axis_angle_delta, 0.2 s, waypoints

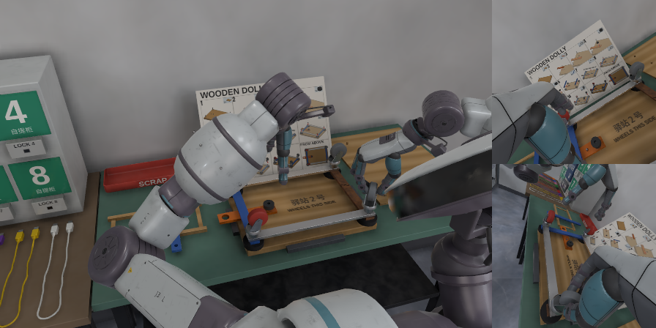R 622 -162 127, 0 0 -100, 56 83 1, 17, tips 23 35 153, 30 73 154, 6 73 154. L 688 86 213, 0 0 -100, -100 0 0, 119, tips 21 14 152, 30 -130 154, 6 -130 154. Base. Camera -89 341 771, 80 -19 -57, -25 -97 -3

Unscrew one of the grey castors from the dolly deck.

right position: 0.2 0.0 -0.1; rotation: -0.03 0.02 1.00 10.0; gripper: 0.2; thumb: 0.1 2.9 -1.0; index: -0.1 -1.6 -0.6; middle: 0.1 -1.0 -0.4
left position: 0.0 0.0 0.0
base: 0.0 0.0 0.0
